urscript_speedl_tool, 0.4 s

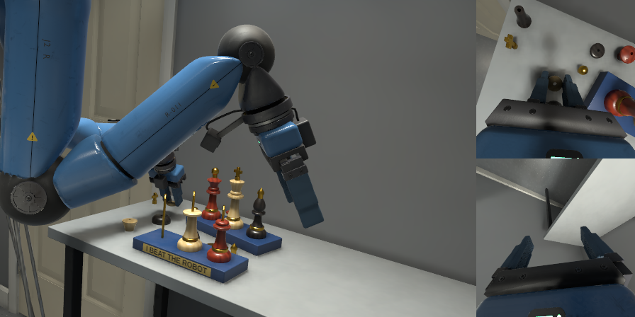R 110 186 661, 45 89 7, -10 -3 99, 94. L -154 418 1391, 18 88 43, 92 0 -39, 30. Base. Camera 467, 2 19 98, 99 -10 0

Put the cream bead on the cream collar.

speedl(in_tool([0.000, 0.000, 0.000, 0.00, 0.00, 0.00]), a=5) # right
rq_move(0) # right
speedl(in_tool([-0.050, 0.106, -0.190, -0.03, 0.01, 0.06]), a=5) # left
rq_move(254) # left
set_base([0.000, 0.000, 0.000])
